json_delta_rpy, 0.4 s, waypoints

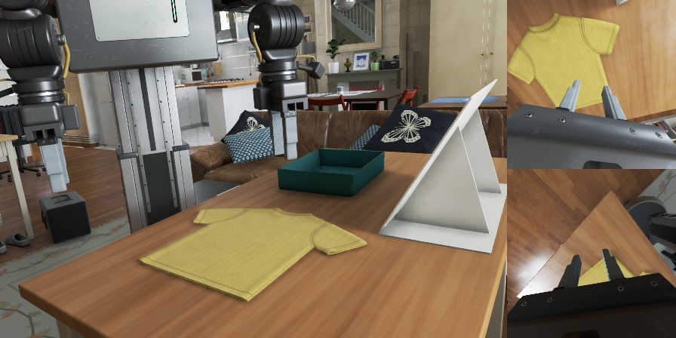R 461 -201 195, 0 0 -100, -100 0 0, 40. L 501 170 194, 0 0 -100, 100 0 0, 40. Base. Camera 1132 -114 338, -91 32 -24, 35 93 -8

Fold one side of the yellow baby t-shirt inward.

{"right": {"position": {"x": -0.2, "y": 2.4, "z": 6.7}, "rotation": {"roll": -0.1, "pitch": -0.1, "yaw": 0.1}}, "left": {"position": {"x": 0.0, "y": 2.5, "z": 5.7}, "rotation": {"roll": -0.1, "pitch": -0.1, "yaw": 0.0}}, "base": {"forward": 1.6, "left": 0.3, "turn_left": 10.9}}
